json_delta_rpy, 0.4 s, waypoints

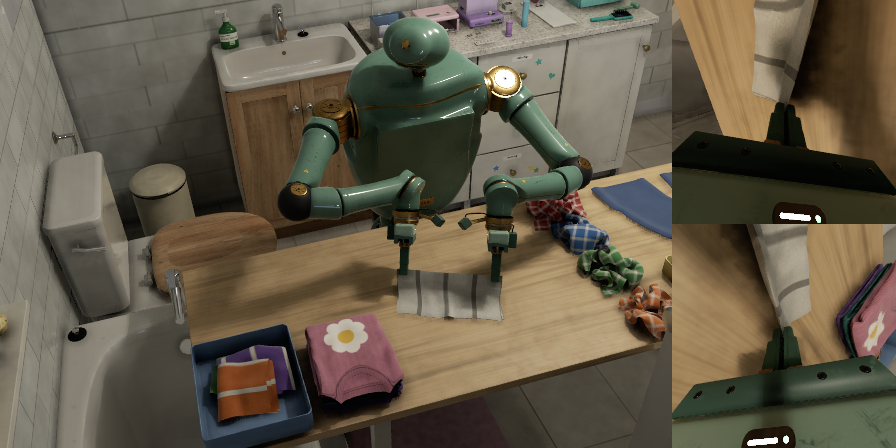R 445 -164 56, 49 -23 -84, 76 -36 54, 3. L 541 42 54, 44 -21 -87, -79 37 -49, 3. Base. Camera 1690 -587 1243, -77 16 -62, 26 96 -7

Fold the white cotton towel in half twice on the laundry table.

{"right": {"position": {"x": -12.5, "y": 7.5, "z": -18.0}, "rotation": {"roll": -1.6, "pitch": -3.4, "yaw": 0.1}, "grip": 0.04}, "left": {"position": {"x": -10.6, "y": 7.0, "z": -18.0}, "rotation": {"roll": -1.0, "pitch": -2.6, "yaw": 0.0}, "grip": 0.04}, "base": {"forward": 0.1, "left": 0.0, "turn_left": 0.0}}
